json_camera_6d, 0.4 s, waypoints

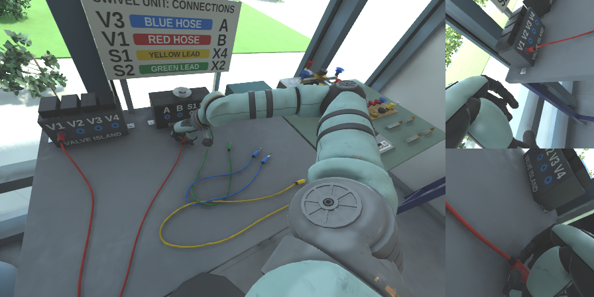R -133 -20 605, -14 57 81, -96 -29 4, 2, tips 15 27 89, 15 47 91, 5 37 61. L -556 58 271, -16 66 74, -22 70 -68, 22, tips 14 -15 91, 13 -64 92, 6 -37 62. Base. Head -44 39. Camera 458, 16 -66 -74
{"right": {"position": [-0.133, -0.020, 0.605], "rotation": [-0.254, 0.766, -0.590, -0.957, -0.288, 0.037], "gripper": 0.002, "thumb": [0.015, 0.027, 0.089], "index": [0.015, 0.047, 0.091], "middle": [0.005, 0.037, 0.061]}, "left": {"position": [-0.556, 0.058, 0.271], "rotation": [0.962, 0.271, -0.027, -0.217, 0.704, -0.676], "gripper": 0.022, "thumb": [0.014, -0.015, 0.091], "index": [0.013, -0.064, 0.092], "middle": [0.006, -0.037, 0.062]}, "base": [0.000, 0.000, 0.000], "head": [-0.773, 0.677]}

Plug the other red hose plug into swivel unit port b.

{"right": {"position": [-0.124, -0.046, 0.573], "rotation": [-0.220, 0.775, -0.592, -0.964, -0.264, 0.013], "gripper": 0.000, "thumb": [0.019, 0.052, 0.073], "index": [0.021, 0.024, 0.072], "middle": [0.005, 0.037, 0.056]}, "left": {"position": [-0.556, 0.058, 0.271], "rotation": [0.962, 0.271, -0.027, -0.218, 0.704, -0.676], "gripper": 0.022, "thumb": [0.014, -0.015, 0.091], "index": [0.013, -0.064, 0.091], "middle": [0.006, -0.037, 0.062]}, "base": [0.000, 0.000, 0.000], "head": [-0.772, 0.678]}
